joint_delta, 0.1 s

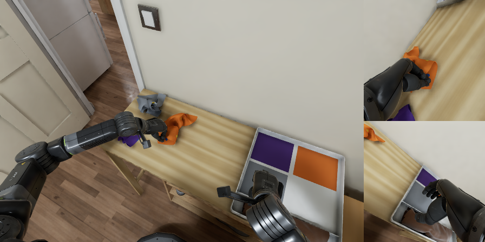R joints 55 55 -53 130 42 -87 59, 435 -206 973, 5 0 -100, 100 4 5, 58, tips 15 10 124, 21 83 125, 4 83 126, -12 83 121, -27 86 109. L joints 46 47 -52 100 49 -60 20, 517 205 857, 1 0 -100, -91 42 -1, 0, tips 14 -44 125, 24 -48 125, 6 -49 126, -10 -40 59, -21 -39 54. Torso joints 312. Base. Camera 182 -123 1613, 50 31 -81, 47 -88 -5

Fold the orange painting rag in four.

R500500500500500500500499t500500499i500501500m500500500r499501500l500500500 L505505504514504488506500t503483494i497508497m500508496r500499498l500499499 B500500500
